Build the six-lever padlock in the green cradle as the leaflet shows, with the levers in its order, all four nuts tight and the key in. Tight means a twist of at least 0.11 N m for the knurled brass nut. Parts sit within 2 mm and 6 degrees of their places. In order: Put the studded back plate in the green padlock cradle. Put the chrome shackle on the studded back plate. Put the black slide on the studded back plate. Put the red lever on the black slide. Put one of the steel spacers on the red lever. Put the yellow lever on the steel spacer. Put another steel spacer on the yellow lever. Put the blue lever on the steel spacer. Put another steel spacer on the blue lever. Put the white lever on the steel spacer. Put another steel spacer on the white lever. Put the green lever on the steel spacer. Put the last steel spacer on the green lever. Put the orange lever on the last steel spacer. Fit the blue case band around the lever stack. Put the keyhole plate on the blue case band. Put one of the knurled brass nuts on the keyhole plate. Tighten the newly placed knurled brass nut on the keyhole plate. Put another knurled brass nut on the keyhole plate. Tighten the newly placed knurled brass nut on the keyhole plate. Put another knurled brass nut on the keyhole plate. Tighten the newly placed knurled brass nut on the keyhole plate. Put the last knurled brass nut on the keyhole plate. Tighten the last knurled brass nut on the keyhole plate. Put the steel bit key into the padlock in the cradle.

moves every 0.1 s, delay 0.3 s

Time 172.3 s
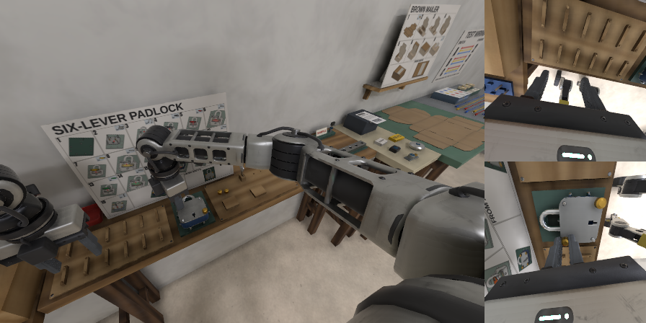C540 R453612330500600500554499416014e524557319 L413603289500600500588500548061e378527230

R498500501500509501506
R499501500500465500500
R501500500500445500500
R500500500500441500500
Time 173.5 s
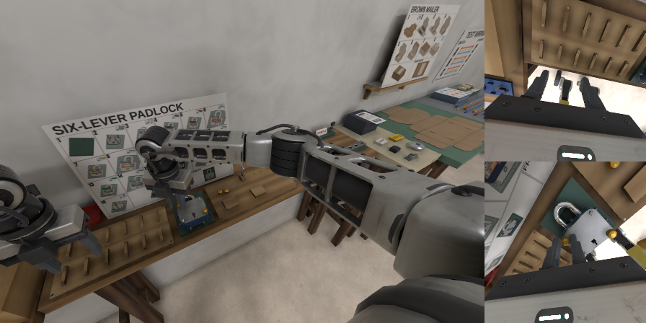C540 R453612330500600500600500495020e524555319 L413603289500600500588500548061e378527230

R500500500500440500500
R500500500500445500500
R500500500500466500500
R500500500500488500500
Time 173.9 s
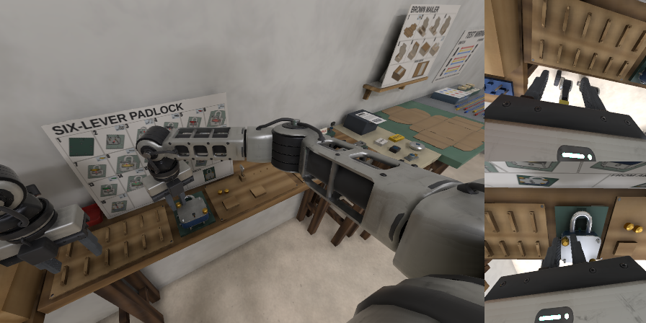C540 R453612330500600500566500575020e524552320 L413603289500600500588500548061e378527230

hold
hold
R500500500500525500488
R500500500500550500500
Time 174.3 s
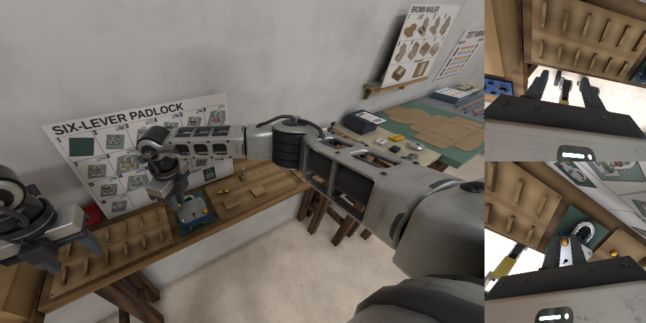C540 R453612330500600500530500596020e524551321 L413603289500600500588500548061e378527230

R500500501500559500500e499508498
R500500500500559500500
R500500500500559500500
R500500500500559500500
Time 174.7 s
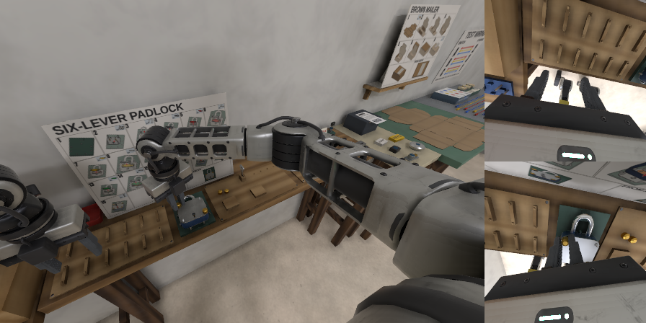C540 R453612330500600500570500571014e524551321 L413603289500600500588500548061e378527230

R500500500500559500500
R499500500500559500500
R499500500500560500500
R499500500500560501500
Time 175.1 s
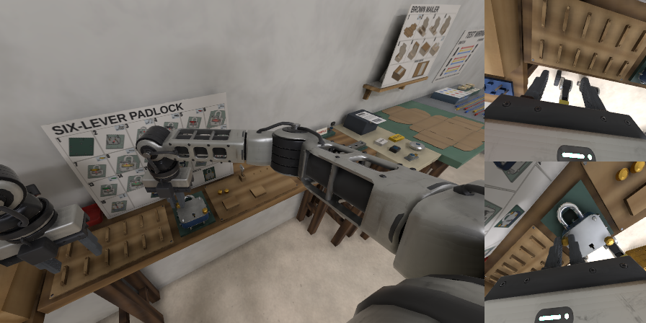C540 R453612330500600500599500490014e524554320 L413603289500600500588500548061e378527230

R499500500500559501500e500510497
R499500500500559500500
R499500500500559500500
R499500501500551501514
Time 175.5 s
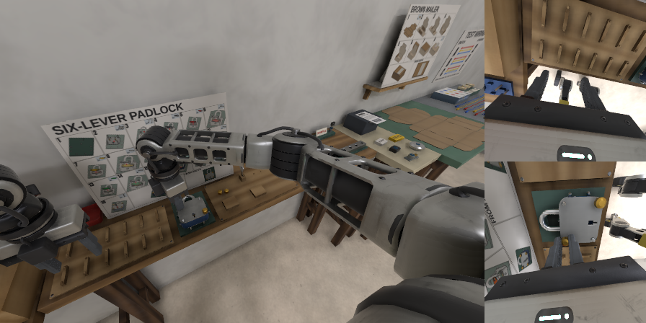C540 R453612330500600500554500416014e524557319 L413603289500600500588500548061e378527230

R499500501500510501506
R499501500500465500500
R500500500501445500500
R500500500500441500500
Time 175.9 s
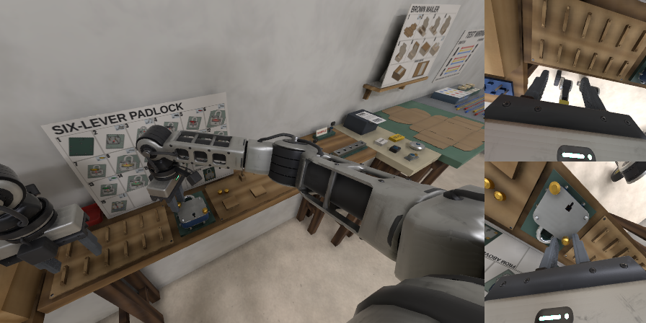C540 R453612330500600500482500402028e524560318 L413603289500600500588500548061e378527230

R500500500500440500500e500495502
R500500500500440500500
R500500500500441500500
R500500500500441500500
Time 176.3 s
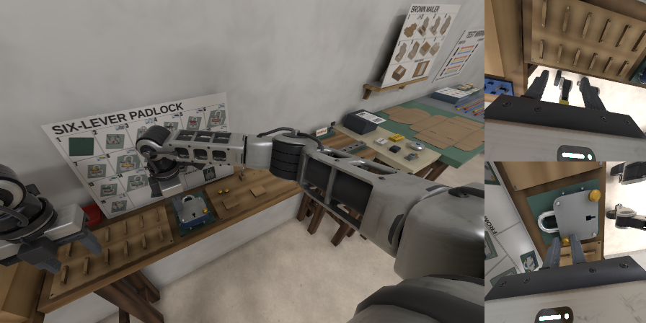C540 R453612330500600500558500419020e524557319 L413603289500600500588500548061e378526230

R500500500500441500500
R500499500500441500500
R500500500500441500500
R500500500500441500500
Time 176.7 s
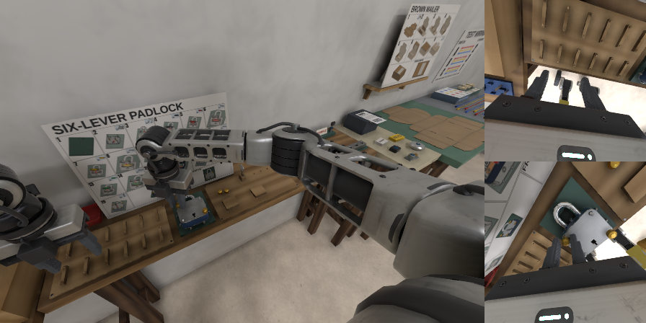C540 R453612330500600500600500495020e524554320 L413603289500600500588500548061e378526230

R500500500500441500500
R500500500500448500488
R500500500500490500500e500503499
R500500500500535500500
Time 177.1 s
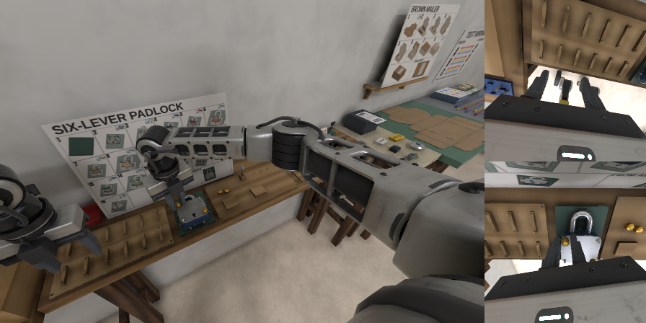C540 R453612330500600500566500575020e524552321 L413603289500600500588500548061e378526230

R500500500500556500500
R500500500500559500500
R500500500500559500500
R500500500500559500500
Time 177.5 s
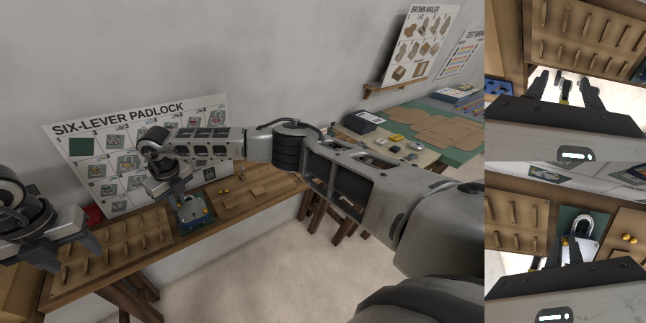C540 R453612330500600500570500571014e524552320 L413603289500600500588500548061e378527230

R500500500500560500500
R499500500500560500500
R499500500500559500500e499510496
R499500500500559500500
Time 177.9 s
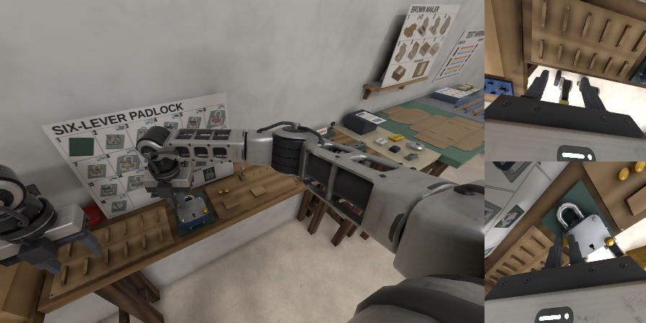C540 R453612330500600500599500490014e524554320 L413603289500600500588500548061e378527230

R499500500500559501500
R499500500500559501500
R499500500500559501500
R498500500500551500514
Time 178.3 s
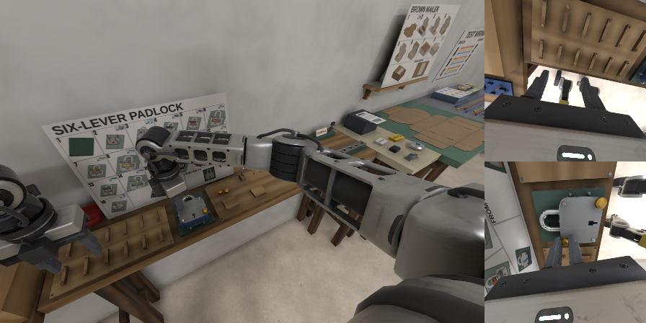C540 R453612330501600500554500416014e524558319 L413603289500600500588500548061e378527230

R498500501500510500506
R499500501500466501500
R501500500500445501500
R501500500500441500500
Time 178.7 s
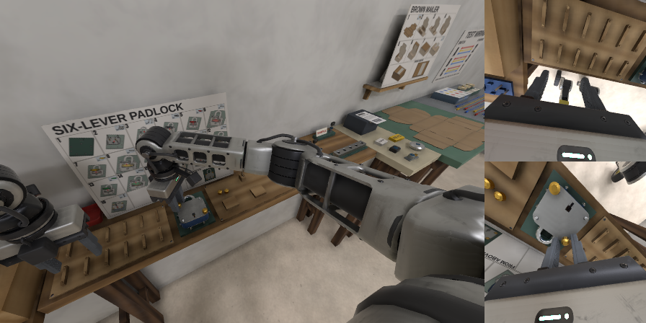C540 R453612330501600500482500402023e524560317 L413603289500600500588500548061e378527230

R500500500500440500500
R500500500500440500500
R500499500500441500500e500497501
R500500500500441500500
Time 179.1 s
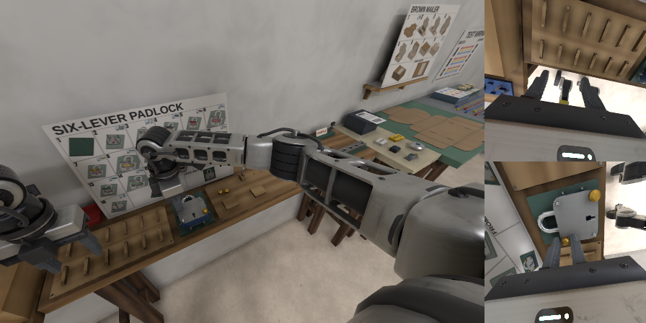C540 R453612330500600500558500419020e524557319 L413603289500600500588500548061e378527230

R500501500500441500500
R500500501500441500500
R500499500500441500500
R500500500500441500500
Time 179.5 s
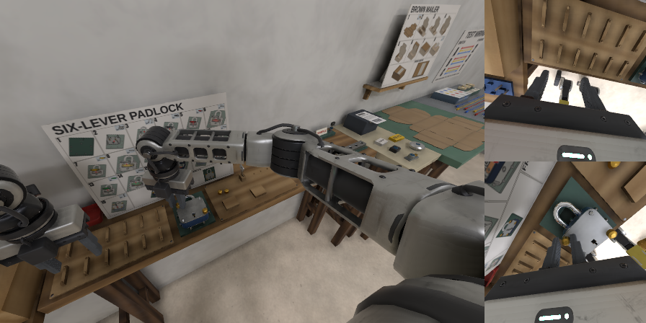C540 R453612330500600500600500495020e524555320 L413603289500600500588500548061e378527230

R500500500500440500500
R500500500500449500488
R500500500500490500500
R500500500500535500500
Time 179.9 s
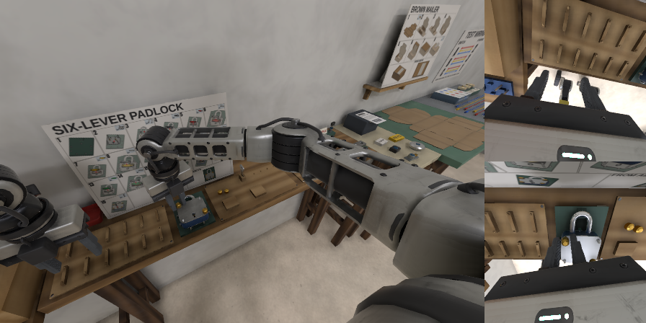C540 R453612330500600500566500575020e524552320 L413603289500600500588500548061e378527230

R500500500500556500500
R500500500500559500500e500508498
R500500500500559500500
R500500500500559500500
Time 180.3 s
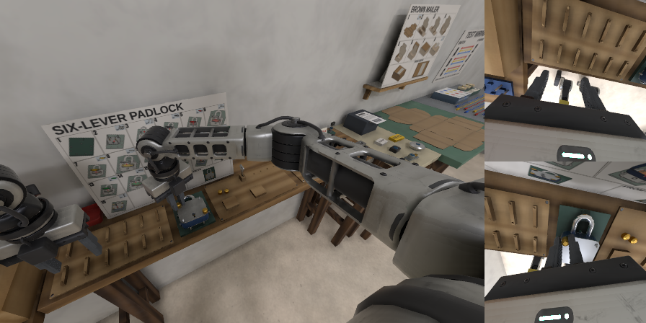C540 R453612330500600500570500571014e524551321 L413603289500600500588500548061e378527230

R500500500500559500500
R499500500500560500500
R499500500500560500500
R499500500500559500500
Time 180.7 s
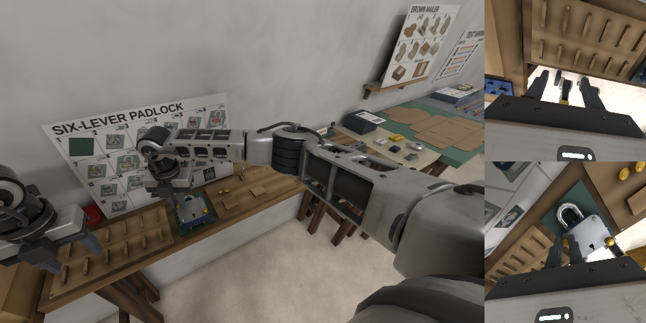C540 R453612330500600500599500490014e524554320 L413603289500600500588500548061e378527230

R499500500500559500500e499509496
R499500500500559500500
R499500500500559501500
R498500500500556501500
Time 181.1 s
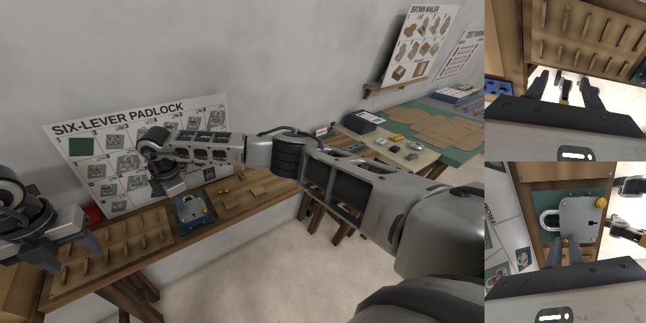C540 R453612330501600500554500416014e524556319 L413603289500600500588500548061e378527230

R498500501500535500500
R498500501500512500500
hold
hold
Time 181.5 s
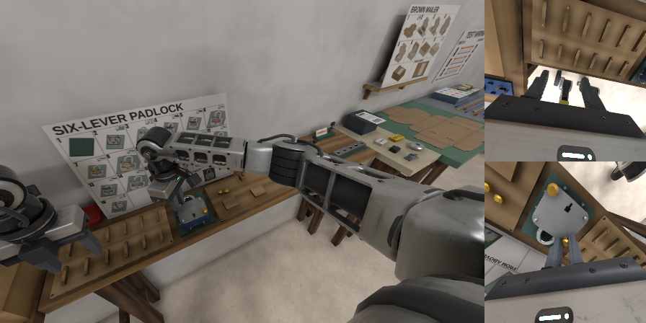C540 R453613330500600500474500403014e524560318 L413604289500600500588500548061e378527230

R498500501500475501514
R498500501500450501506
R499500501500440501500
R500500500500440500500
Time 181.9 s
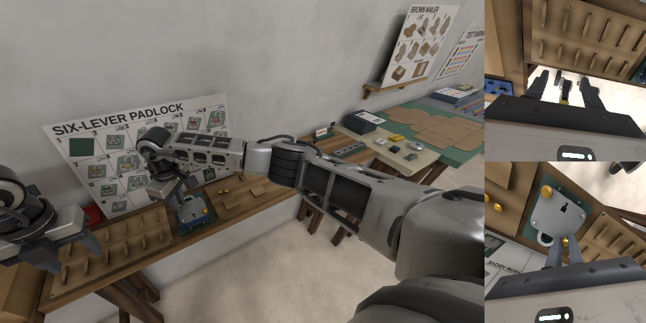C540 R453613330501600500474500403014e524560317 L413604289500600500588500548061e378527230

R500500500500441500500e501496502
R500500500500441500500
R500500500500440500500
R500499500500440501500
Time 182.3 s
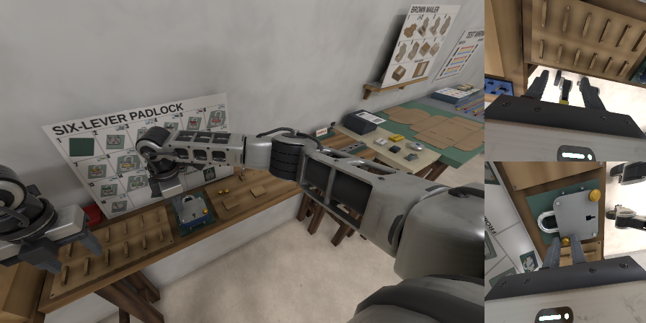C540 R453612330501600500558500419020e524557319 L413603289500600500588500548061e378527230

R501500500500441500500
R500500501500441500500
R500500500500441500500
R500500500500441500500
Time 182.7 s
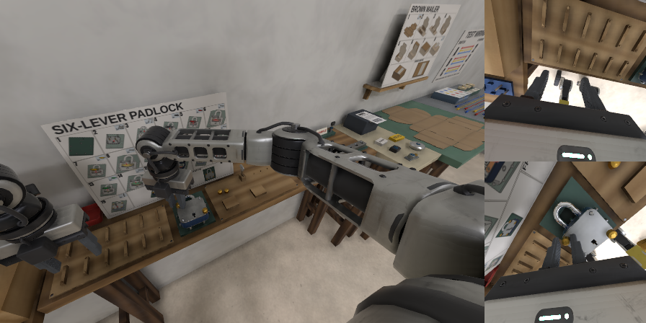C540 R453612330500600500600500495020e524554320 L413603289500600500588500548061e378526230

R500500500500441500500
R500500500500449500488
R500500500500490500500
R500500500500535499500e499505498
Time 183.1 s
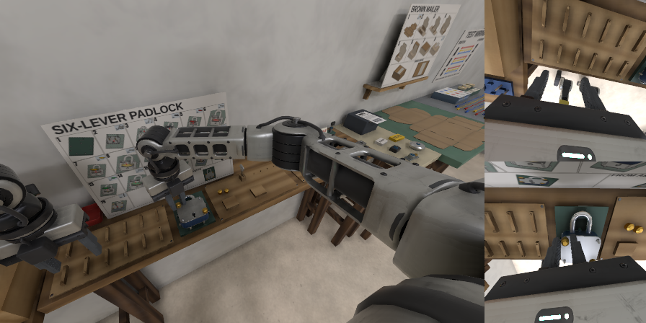C540 R453612330500600500566500575020e524551321 L413603289500600500588500548061e378526230

R500500500500556499500
R500500500500559500500
R500500500500559500500
R500500500500559500500
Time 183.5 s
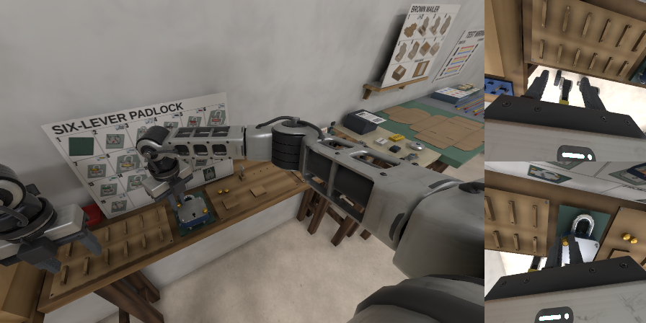C540 R453612330500600500570500571014e524551321 L413603289500600500588500548061e378526230

R500500500500559500500
R499500500500560500500e500509497
R499500500500560500500
R499500500500559500500
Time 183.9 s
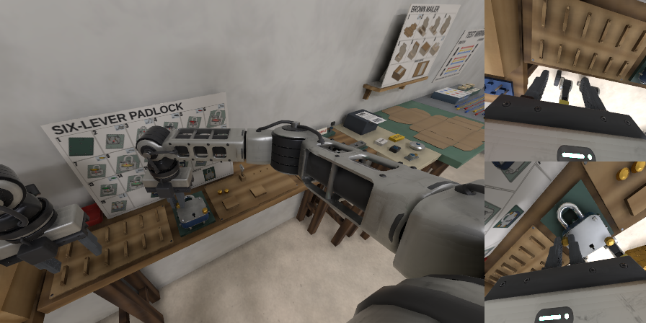C540 R453612330500600500599500490014e524553320 L413603289500600500588500548061e378527230

R499500500500559500500
R499500500500559500500
R499500500501559500500
R499500501501551500514e499509496
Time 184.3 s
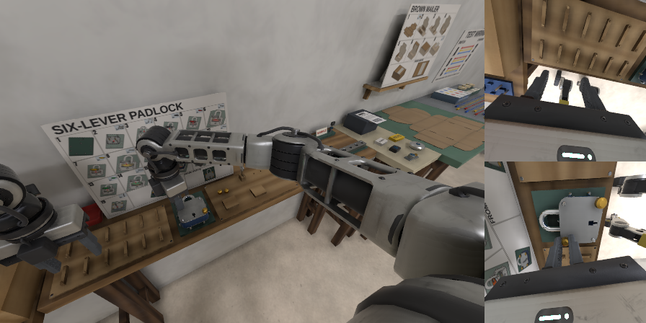C540 R453612330500600500554499416014e524557319 L413603289500600500588500548061e378526230

R499500501500510501506
R500500500500465500500
R500500500501445500500
R500500500500441500500
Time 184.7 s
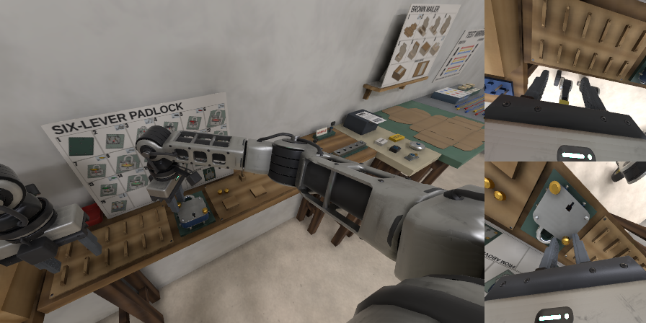C540 R453612330500600500482500402028e524560318 L413603289500600500588500548061e378526230

R500500500500440500500
R500500500500441500500
R500500500500441500500
R500500500500441500500
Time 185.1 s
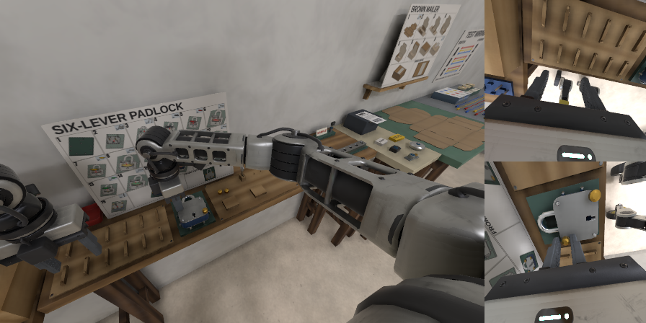C540 R453612330500600500559500419020e524557319 L413603289500600500588500548061e378526230

R500500500500441500500
R500500500500440500500
R500500500500440500500
R500499500500441500500e499499500
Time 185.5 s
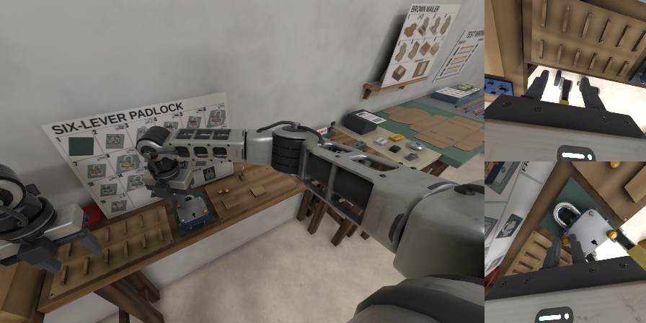C540 R453612330500600500600500495020e524554320 L413603289500600500588500548061e378526230

R500499500500441499500
R500501500500449499488
R499500500500490500500
R500500500500535500500
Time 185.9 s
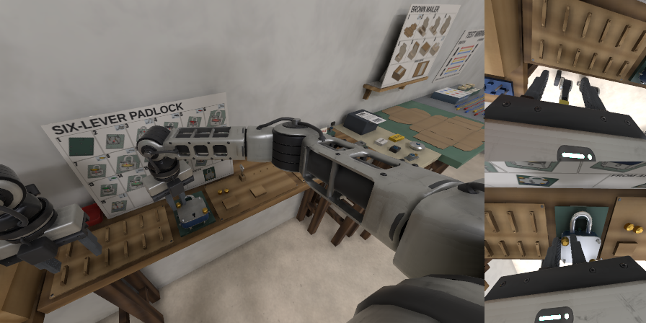C540 R453612330500600500566500575020e525552320 L413603289500600500588500548061e378527230

R500500500500556500500
R500500500500559500500
R500500500500559500500
R500500500500559500500
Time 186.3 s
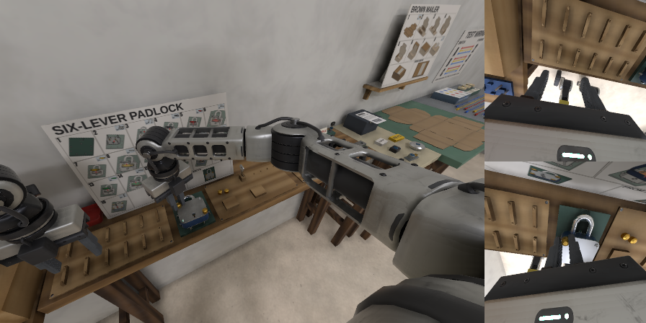C540 R453612330500600500570500571014e524552320 L413603289500600500588500548061e378527230

R500500500500560500500
R499500500500560500500
R499500500500559500500e500509497
R499500500500559500500
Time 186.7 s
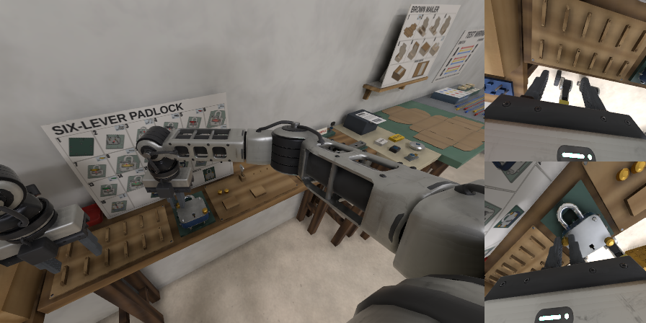C540 R453612330500600500599500490014e524554320 L413603289500600500588500548061e378527230

R499500500500559500500
R499500500500559500500
R498501500500560500500
R498501500501552500514
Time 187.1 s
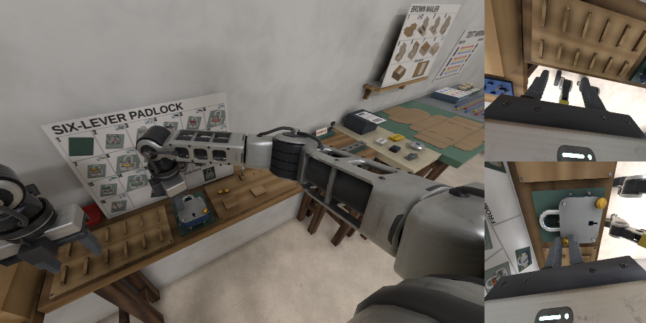C540 R453612330501600500554500416014e524557319 L413603289500600500588500548061e378527230

R498501501501509501505
R498500501500465501500e501500500
R500500500500445500500
R500500500500441500500
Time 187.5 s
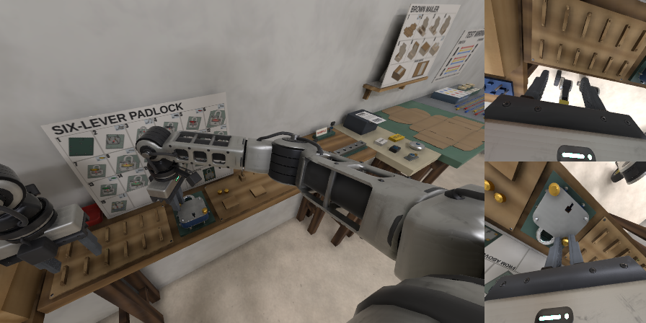C540 R453612330500600500482500402027e524559318 L413603289500600500588500548061e378526230

R500500501500440500500
R501500500500440500500
R501500500500441500500
R500500500500441500500
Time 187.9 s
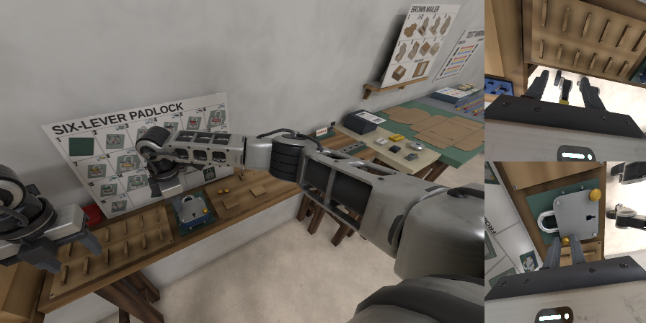C540 R453612330500600500558500419019e524558319 L413603289500600500588500548061e378527230

R500500500500441500500
R500499500500441500500
R500500500500441500500
R500500500500441500500
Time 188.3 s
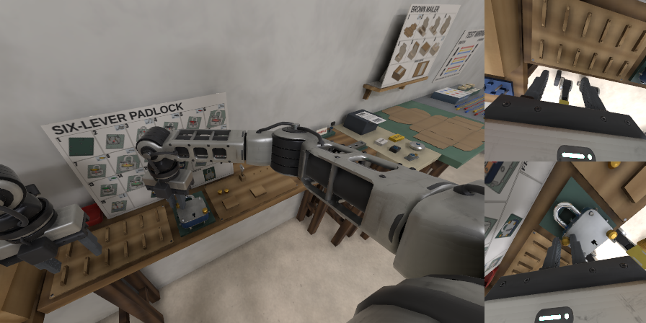C540 R453612330500600500600500495019e524554320 L413603289500600500588500548061e378527230

R500500500500440500500
R500500500500444500500
R500500500500466500500
R500500500500488500500
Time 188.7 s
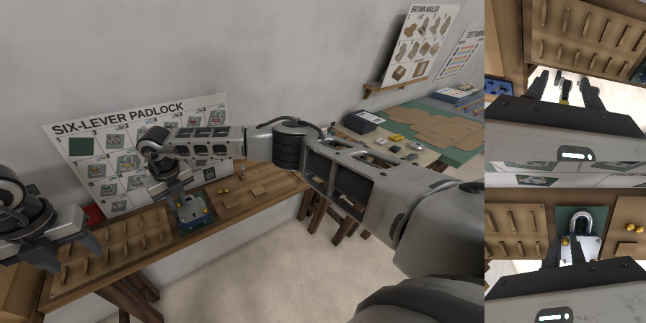C540 R453612330500600500566500575019e524551321 L413603289500600500588500548061e378527230

hold
hold
R500500500500525500488e499505499
R500500500500550499500
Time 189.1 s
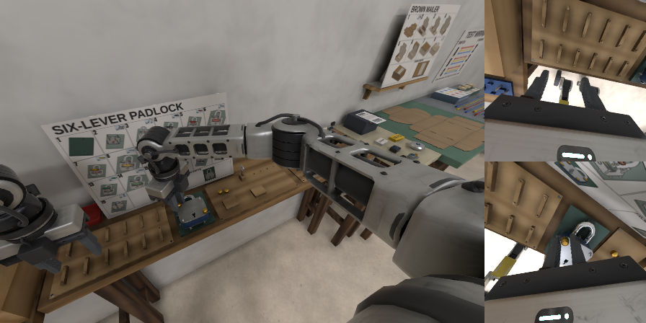C540 R453612330500600500529500596019e524550321 L413603289500600500588500548061e378527230

R500500500500559500500
R500500500500559500500
R500500500500559500500
R500500500500560500500
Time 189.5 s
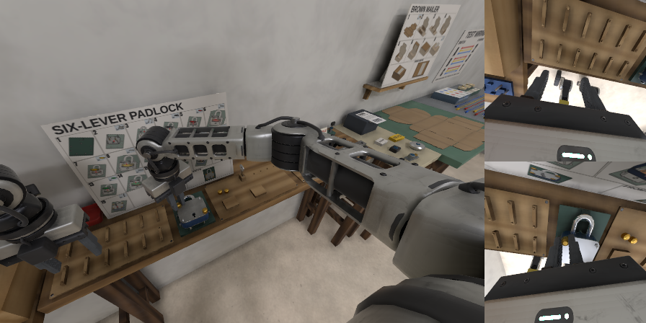C540 R453612330500600500570500571014e524551321 L413603289500600500588500548061e378527230

R499500500500560500500
R499500500500559500500e499509497
R499500500500559500500
R499500500500559500500
